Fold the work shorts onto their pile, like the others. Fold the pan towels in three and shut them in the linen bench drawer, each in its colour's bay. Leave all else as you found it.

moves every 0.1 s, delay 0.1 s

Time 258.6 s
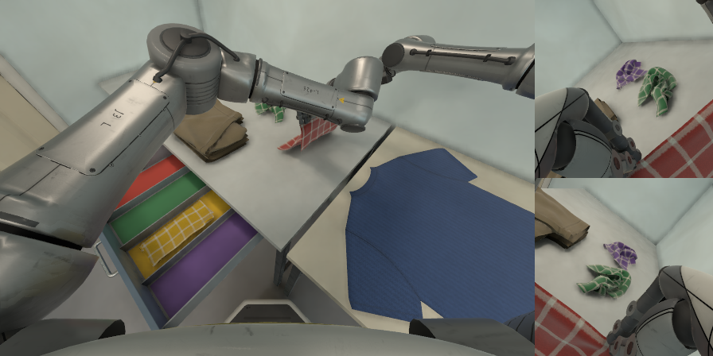C551 R570595419489598514432482571000t518545634i525552635m508554636r489552631e625533315 L536595389489598514555518418000t519447632i527442637m506452633r489448632e471536333 E500552

R487477493503503503500t503529486 L483477498503503503500t502477488
R487478492503504503500t503529486 L483478499503503503500t502477488
R486478492504504503500t503529486 L483480499503504503500t502477488
R485481492504504502500t503529486 L481481498503504503500t502477488
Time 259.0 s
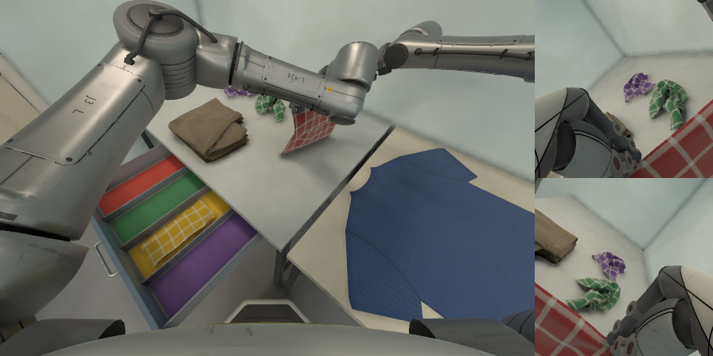C551 R565585416486597519436476573000t518545634i525552635m508554636r489552631e627526312 L529586389486597520550524416000t519447632i527442637m506452633r489448632e463529334 E500552

R485483492503504502500t503529486e500489496 L480482498503504502500t502477488
R485484491503504503500t503529486 L480483499503504502500t502477488
R485485491503505503500t503529486 L481485499503504502500t502477488e482487499
R485486491503506502500t503529486 L482486498503505502500t502477488
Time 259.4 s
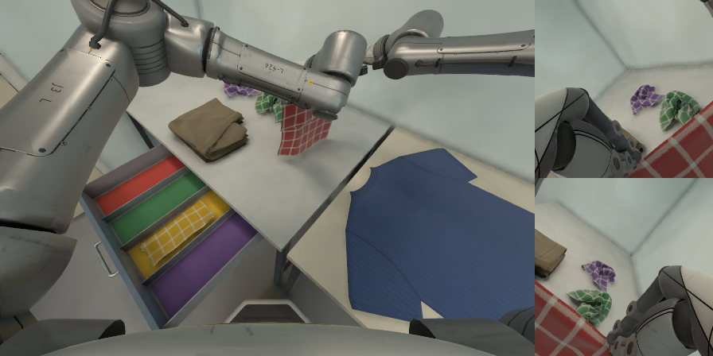C551 R559578414485596525442471576000t518545634i525552635m508554636r489552631e629521309 L521579389484595525543530415000t519447632i527442637m506452633r489448632e454524334 E500552

R484487489503507501500t503529486 L481486498502507502500t502477488
R483488488502508501500t503529486 L479486498502509501500t502477488
R482487487502508501500t503529486 L478487498502509500500t502477488
R481487487502509501500t503529486 L477488497502509500500t502477488
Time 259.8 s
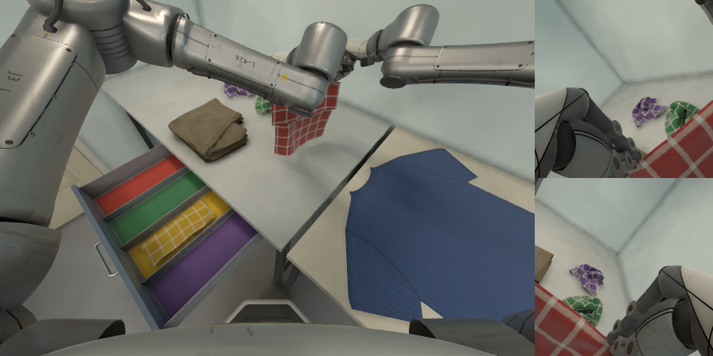C551 R552572409486594530453467581000t518545634i525552635m508554636r489552631e631525308 L512573389486594531531534411000t519447632i527442637m506452633r489448632e439518333 E500552

R480488486502509501500t503529486 L476489497502509501500t502477488
R479488484502509501500t503529486 L475489498502509501500t502477488e468494493
R478489483502509500500t503529486 L475489498501509501500t502477488e466493491
R478489482502509500500t503529486 L475489498501509500500t502477488e466495490
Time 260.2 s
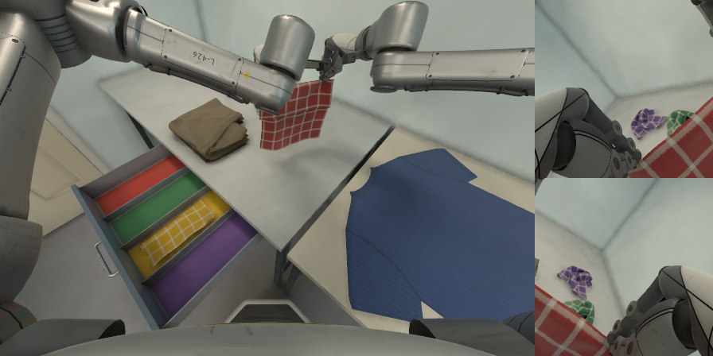C551 R545568403489593534463464586000t518545634i525552635m508554636r489552631e631527309 L503569388488593535520537409000t519447632i527442637m506452633r489448632e429516330 E500552

R478490482502509500500t503529486 L475490497502509500500t502477488e465498489
R477491481502509500500t503529486 L474492496502509500500t502477488e465500488
R479493482502508500500t503529486 L475494497502508500500t502477488e468502488
R481495483502507500500t503529486 L477495498501507500500t502477488e471502488
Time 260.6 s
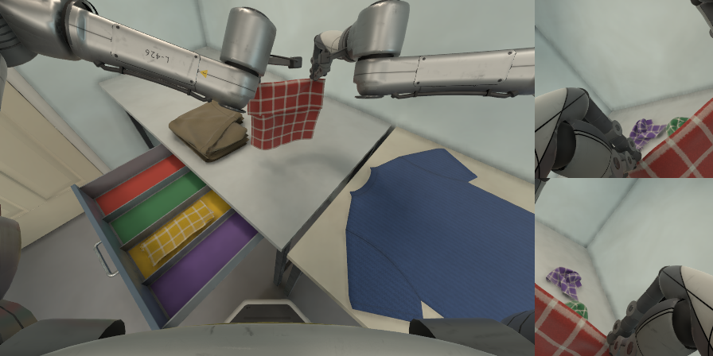C551 R536564396493592539475461589000t518545634i525552635m507554636r489552631e627526313 L493565387493592539508540408000t519447632i527442637m506452633r489448632e413514325 E500552

R486497487501506500500t503529486 L482497498501506501500t502477488e477502490
R490498491501504500500t503529486 L488497498501504500500t502477488
R495499495t503529486 L493498499t502477488
R498500497t503529486 L498498499500501500500t502477488
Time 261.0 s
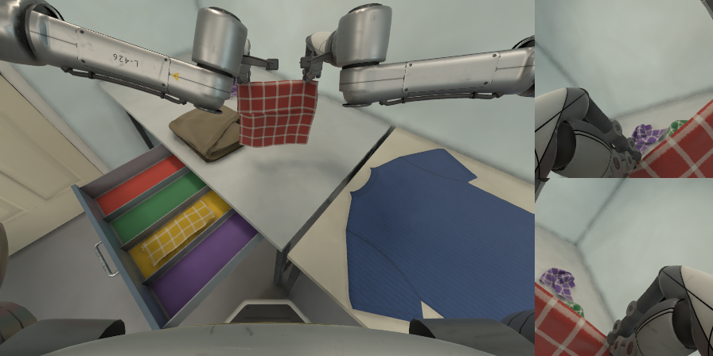C551 R532563392496591541482459589000t518545634i525552635m507554636r489552631e623526317 L487564387495591541501541409000t519447632i527442637m506452633r489448632e404514320 E500552

Rt503529486 Lt502477488
Rt503529486 Lt502477488
Rt503529486 Lt502477488
Rt503529486 Lt502477488
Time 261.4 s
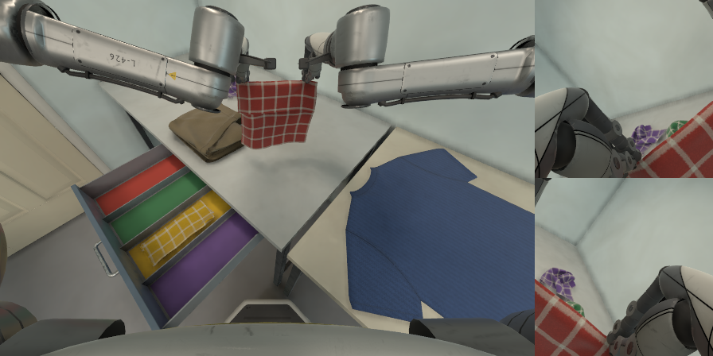C551 R531563391496591541482459589000t518545634i525552635m507554636r489552631e622526317 L487564387495591541500541409000t519447632i527442637m506452633r489448632e402514320 E500552

Rt503529486 Lt502477488
Rt503529486 Lt502477488
R500500499t503529486 Lt502477488
Rt503529486 L500499499t502477488
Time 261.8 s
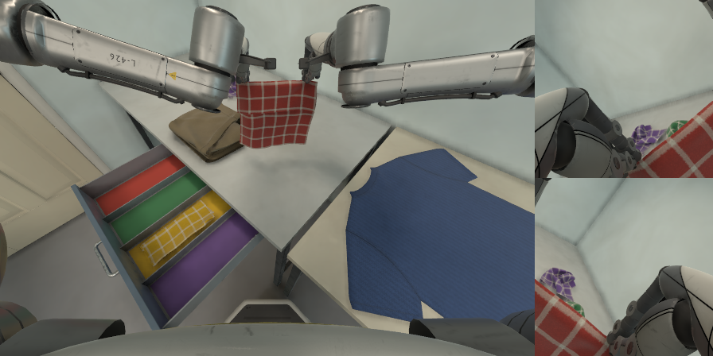C551 R531564391496591541482459589000t518545634i525552635m507554636r489552631e622526317 L487564387496591541500541409000t519447632i527442637m506452633r489448632e402514320 E500552

Rt503529486 Lt502477488
Rt503529486 Lt502477488
Rt503529486 Lt502477488
Rt503529486 Lt502477488
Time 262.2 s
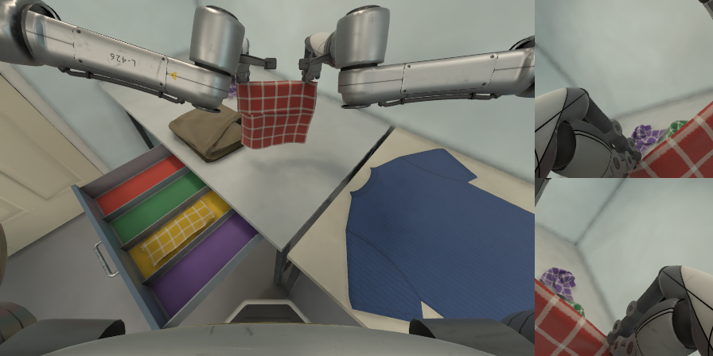C551 R531564391496591541482459589000t518545634i525552635m507554636r489552631e622526317 L487564387496591541500541409000t519447632i527442637m506452633r489448632e402514320 E500552

Rt503529486 Lt502477488
Rt503529486 Lt502477488
Rt503529486 Lt502477488
Rt503529486 Lt502477488
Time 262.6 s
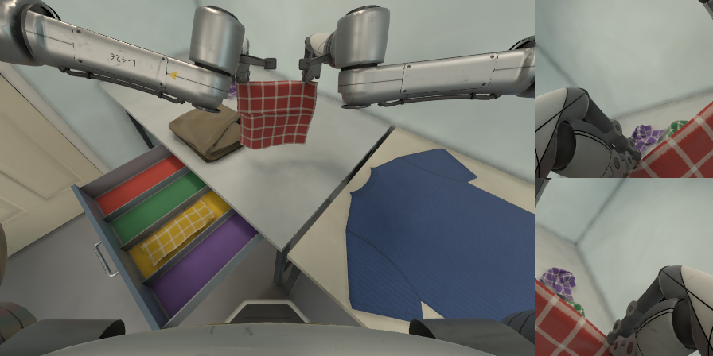C551 R531564391496591541482459589000t518545634i525552635m507554636r489552631e622526317 L487564387496591541500541409000t519447632i527442637m506452633r489448632e402514320 E500552

Rt503529486 Lt502477488
Rt503529486 Lt502477488
Rt503529486 Lt502477488
Rt503529486 Lt502477488
Rt503529486 Lt502477488
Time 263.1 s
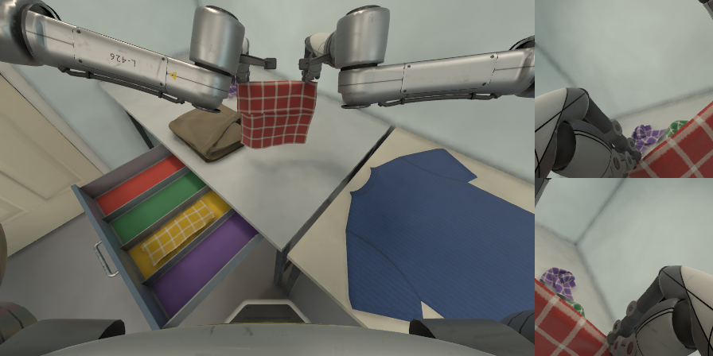C551 R531564391496591541482459589000t518545634i525552635m507554636r489552631e622526317 L487564387496591541500541409000t519447632i527442637m506452633r489448632e402514320 E500552

Rt503529486 Lt502477488
Rt503529486 Lt502477488
Rt503529486 Lt502477488 B500500502
Rt503529486 Lt502477488 B501500508
Rt503529486 Lt502477488 B502500519
Rt503529486 Lt502477488 B502501532
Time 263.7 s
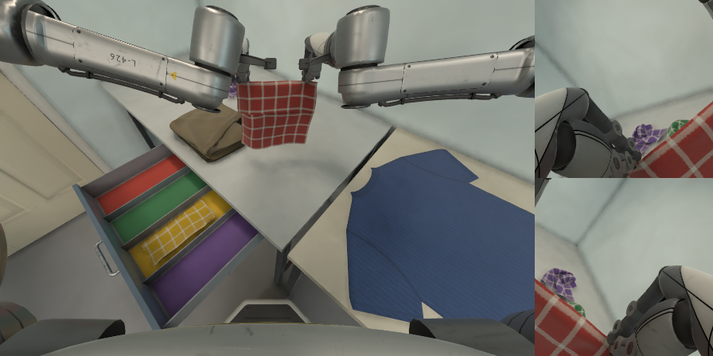C551 R531564391496591541482459589000t518545634i525552635m507554636r489552631e622526317 L487564387495591541500541409000t519447632i527442637m506452633r489448632e402514320 E500552

Rt503529486 Lt502477488 B503501543
Rt503529486 Lt502477488 B504501552
Rt503529486 Lt502477488 B505501561
R499499499500501500500t503529486 Lt502477488 B506502568
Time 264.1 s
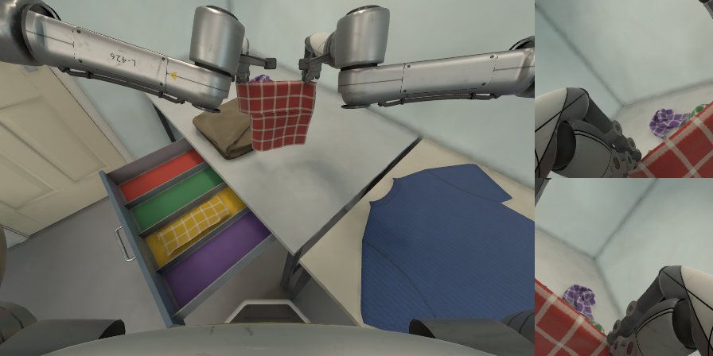C551 R531564391496591541482459589000t518545634i525552635m507554636r489552631e622526317 L487564387495591541500541409000t519447632i527442637m506452633r489448632e402514320 E500552

Rt503529486 Lt502477488 B506502573
Rt503529486 Lt502477488 B506502577
R499498498t503529486 L499499498t502477488 B506502579
Rt503529486 Lt502477488 B506502579
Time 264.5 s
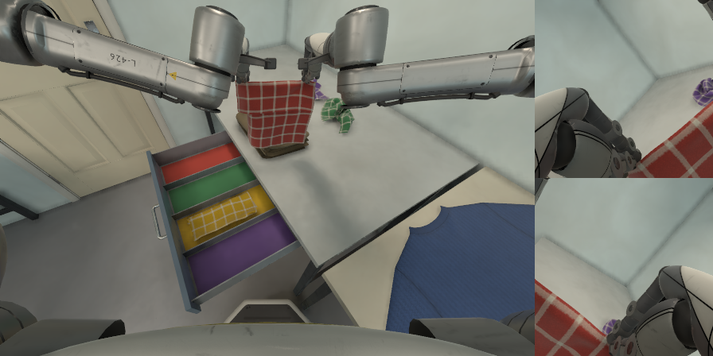C551 R531564391496591541483459590000t518545634i525552635m507554636r489552631e622526317 L487564387495591541500541409000t519447632i527442637m506452633r489448632e402514320 E500552

Rt503529486 Lt502477488 B506502577
Rt503529486 Lt502477488 B506502573
Rt503529486 Lt502477488 B505501567
Rt503529486 Lt502477488 B504501560
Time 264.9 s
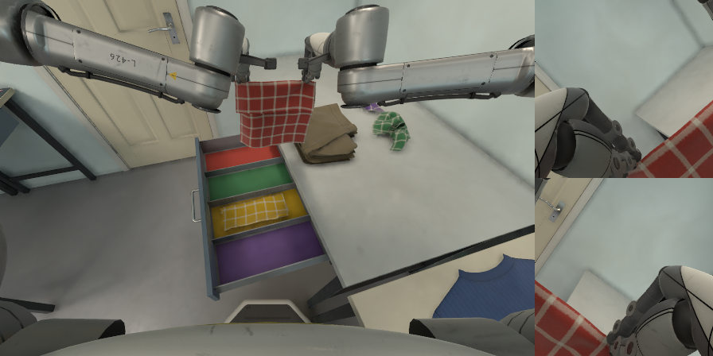C551 R531564391496591541483459590000t518545634i525552635m507553636r489552631e622526317 L487564387496591541500541409000t519447632i527442637m506452633r489448632e403514320 E500552

Rt503529486 Lt502477488 B504501551
Rt503529486 Lt502477488 B504501540
Rt503529486 Lt502477488 B503501529
Rt503529486 Lt502477488 B501501518
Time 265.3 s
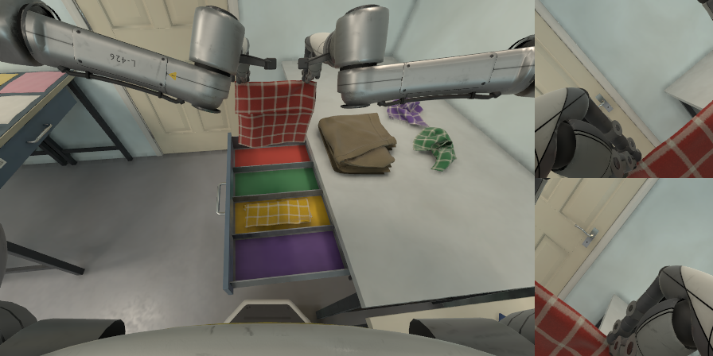C551 R531563391496591541483459590000t518545634i525552635m507553636r489552631e622526317 L487564387496591541500541409000t519447632i527442637m506452633r489448632e403514320 E500552

Rt503529486 Lt502477488
Rt503529486 Lt502477488
Rt503529486 Lt502477488
Rt503529486 Lt502477488
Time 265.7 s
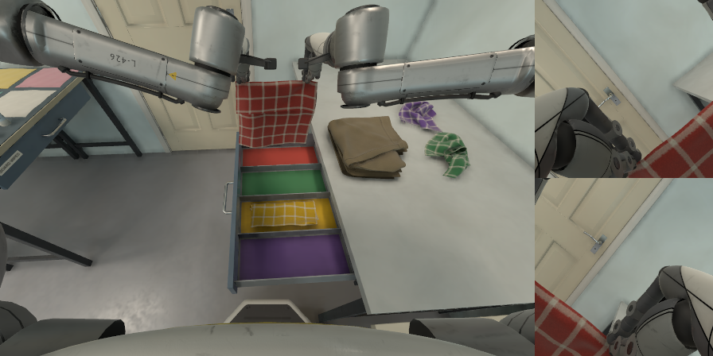C551 R531563391496591541483459590000t518545634i525552635m507553636r489552631e622526317 L487564387496591541500541409000t519447632i527442637m506452633r489448632e403514320 E500552

Rt503529486 Lt502477488
Rt503529486 Lt502477488
Rt503529486 Lt502477488
Rt503529486 Lt502477488
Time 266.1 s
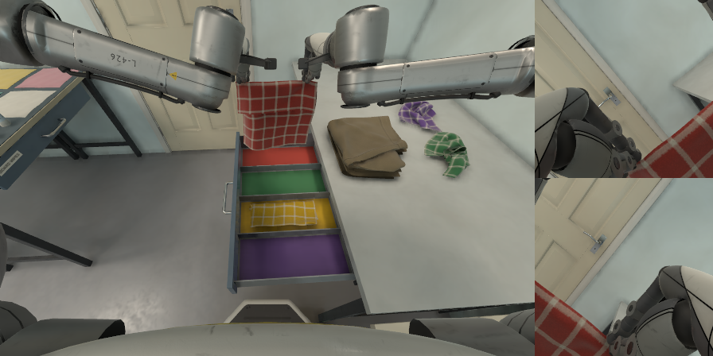C551 R531564391496591541483459590000t518545634i525552635m507553636r489552631e622526317 L487564387496591541500541409000t519447632i527442637m506452633r489448632e403514320 E500552

Rt503529486 Lt502477488
Rt503529486 Lt502477488
Rt503529486 Lt502477488
Rt503529486 Lt502477488
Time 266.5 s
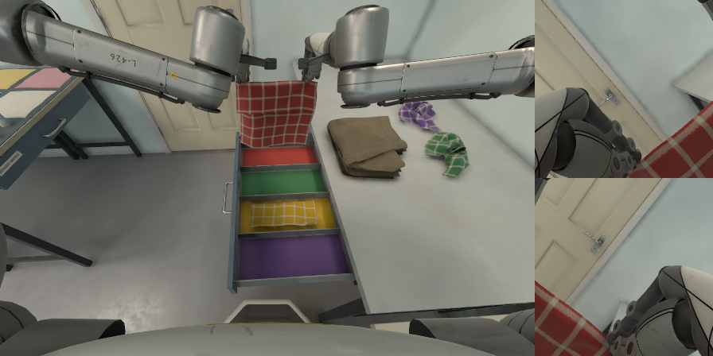C551 R531564391496591541483459590000t518545634i525552635m507553636r489552631e622526317 L487564387495591541500541409000t519447632i527442637m506452633r489448632e403514320 E500552

Rt503529486 Lt502477488
Rt503529486 Lt502477488
Rt503529486 Lt502477488
Rt503529486 Lt502477488
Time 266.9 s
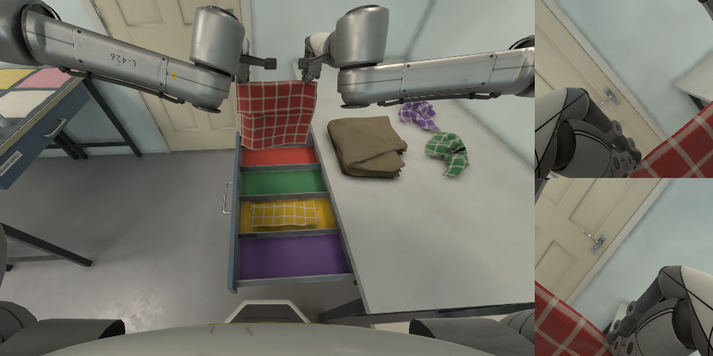C551 R531564391496591541483459590000t518545634i525552635m507553636r489552631e622526317 L487564387496591541500541409000t519447632i527442637m506452633r489448632e403514320 E500552

Rt503529486 Lt502477488
Rt503529486 Lt502477488
Rt503529486 Lt502477488
Rt503529486 Lt502477488
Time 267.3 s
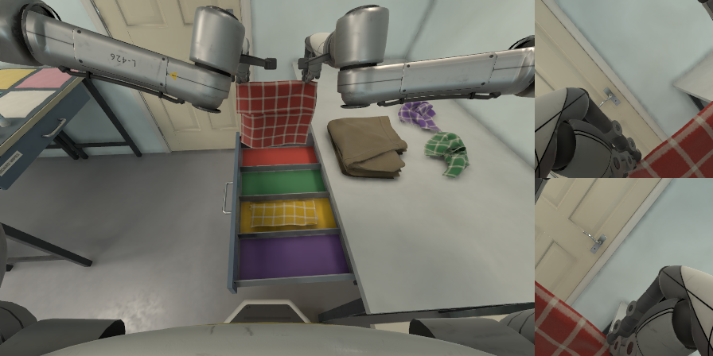C551 R531564391496591541483459590000t518545634i525552635m507553636r489552631e622526317 L487564387495591541500541409000t519447632i527442637m506452633r489448632e403514320 E500552

Rt503529486 L500500499t502477488
R500501499t503529486 L500502499t502477488
R501504500499500500500t503529486 L501505499499500500500t502477488
R502508500498500500500t503529486 L502508500498500500500t502477488
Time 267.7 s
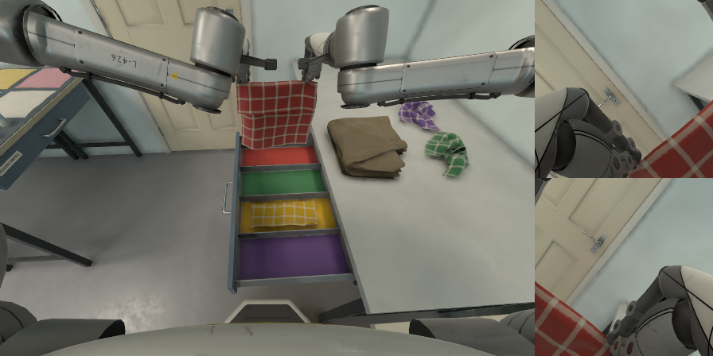C551 R531564391496591541483459590000t518545634i525552635m507553636r489552631e622527317 L487564387496591541500541409000t519447632i527442637m506452633r489448632e403514320 E500552

R503510500498500500500t503529486 L503511501498500500500t502477488
R504512501498500500500t503529486 L503513501498500500500t502477488
R504514502497500499500t503529486 L503513501498500499500t502477488
R503515501497501499500t503529486 L503513501497500499500t502477488
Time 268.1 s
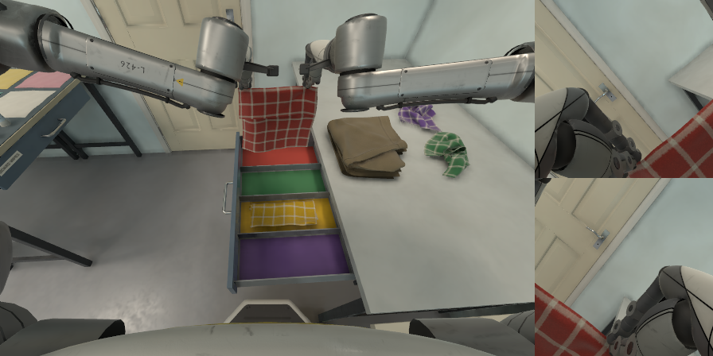C551 R533568392496592538483462591000t518545634i525552635m507553636r489552631e622529317 L488569388495592538500538407000t519447632i527442637m506452633r489448632e404517322 E500552

R503515501498501500500t503529486 L502514501497501500500t502477488
R503515501498500500500t503529486 L502514502498501500500t502477488e505506504
R503515501497500500500t503529486 L503514502498500499500t502477488
R503515501497500500500t503529486 L503514501497500499500t502477488
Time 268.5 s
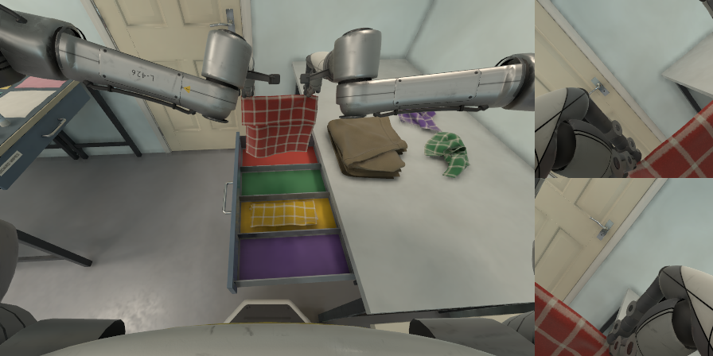C551 R534576393497594534483466593000t518545634i525552635m507553636r489552631e623533318 L490577389496594534500534406000t519447632i527442637m506452633r489448632e406520324 E500552

R503515502497500500500t503529486e498504502 L502515501497500500500t502477488
R502514502497500500500t503529486 L502515502497500500500t502477488
R502514502497500500500t503529486 L502514501t502477488
R502515502497500499500t503529486 L502514501498501500500t502477488
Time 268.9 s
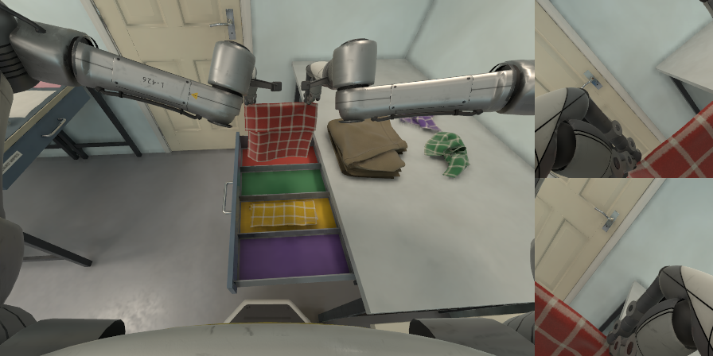C551 R536582394497595530483470594000t518545634i525552635m507553636r489552631e622533318 L491582390497595530500530405000t519447632i527442637m506452633r489448632e407523325 E500552

R501514502t503529486 L501515501497501500500t502477488
R501514501498501500500t503529486 L501515501497500499500t502477488
R501514501497501500500t503529486 L501515501497500499500t502477488e506509504
R501514501497500500500t503529486 L501515501497500500500t502477488e506508504
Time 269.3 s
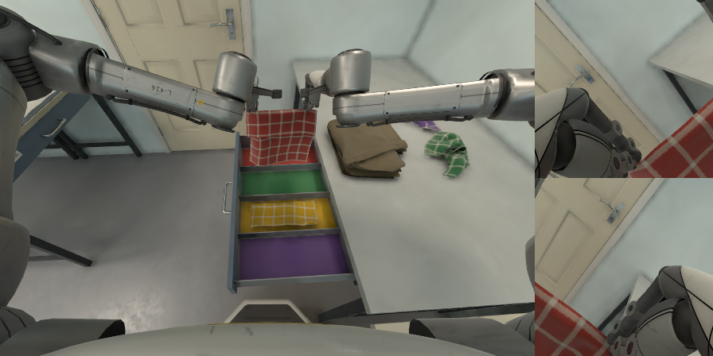C551 R536589395498597526484474595000t518545634i525552635m507553636r489552631e622537319 L491589391497597526499526403000t519447632i527442637m506452633r489448632e408527326 E500552

R501515501497500500500t503529486 L501515502498500500500t502477488e506509504
R500516500497500500500t503529486 L500516501497500499500t502477488e504510503
R499515500497500500500t503529486 L500516501497500499500t502477488
R499515501497500499500t503529486 L499516502497500500500t502477488
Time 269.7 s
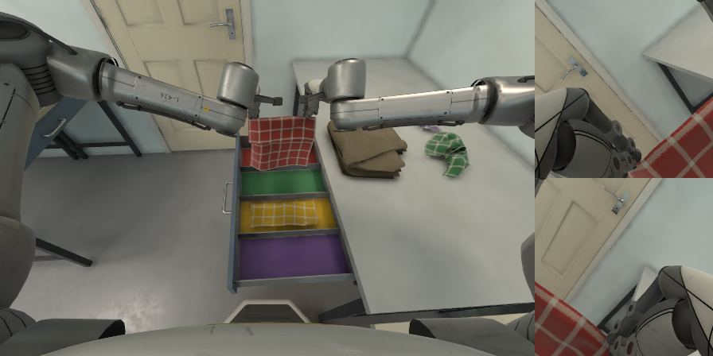C551 R537596396498598521484479596000t518545634i525552635m507553636r489552631e621540320 L492596391498598522499522402000t519447632i527442637m506452633r489448632e409530328 E500552

R500515503497500499500t503529486 L499516502497500500500t502477488
R500515503497500500500t503529486 L499515503497500499500t502477488
R499514503497500500500t503529486e494504505 L499514503497500499500t502477488
R499514503498500500500t503529486 L499513503498500500500t502477488
